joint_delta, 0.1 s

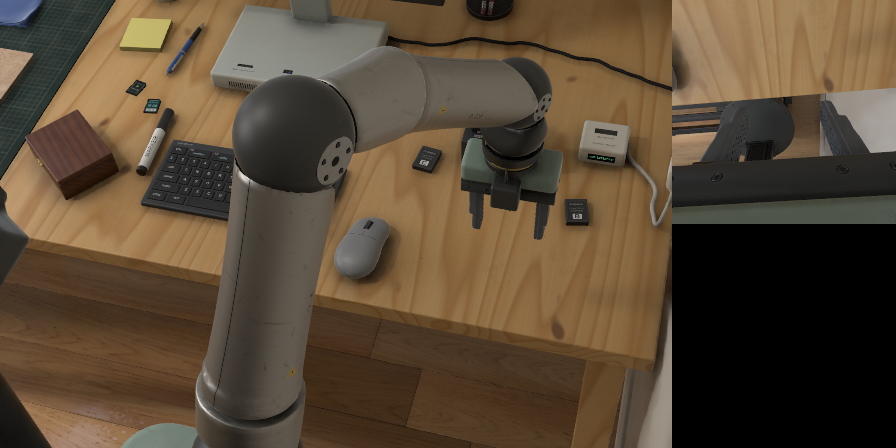R joints 20 17 -6 111 2 53 -27, 451 -190 909, 0 0 -100, 0 -100 0, 66. Torso joints 419. Camera -358 -312 1934, 58 25 -78, 29 -95 -10

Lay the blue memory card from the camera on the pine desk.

R470547511439500515542492
